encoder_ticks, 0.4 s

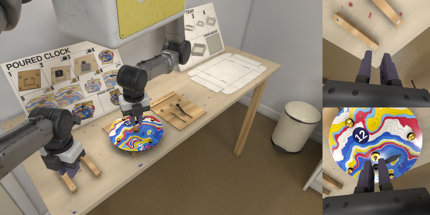R joints 0 19 -96 121 -2 -103 -49, 4 -2 83, 0 -1 -100, -58 -81 1, 12. L joints -48 56 -37 137 0 -69 -10, 18 272 95, 0 0 -100, -96 -29 0, 20. Torso joints 543. Base. Camera -399 448 624, 43 -65 -63, -83 -56 1
2045,2261,957,3425,2023,878,1487,12,1496,2683,1631,3612,2043,1259,1939,20,543,0,0,2048

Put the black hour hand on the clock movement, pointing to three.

2046,2261,958,3410,2026,896,1486,0,1496,2684,1631,3612,2043,1260,1940,20,543,0,0,2048
